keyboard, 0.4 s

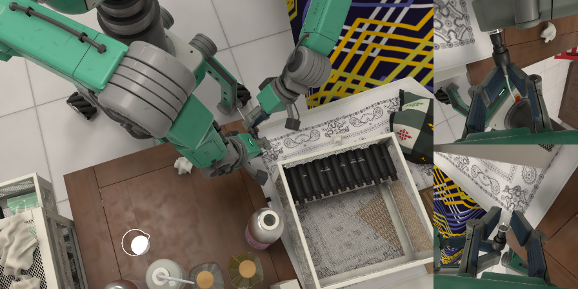R 92 1042 320, 54 79 30, -68 62 -39, 16. L 63 1040 383, -54 79 -30, -69 -62 -38, 6. Base. Camera 1630, -2 95 30, 100 2 0

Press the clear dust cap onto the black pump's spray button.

R> d1 f1 s1 x6 L> x6
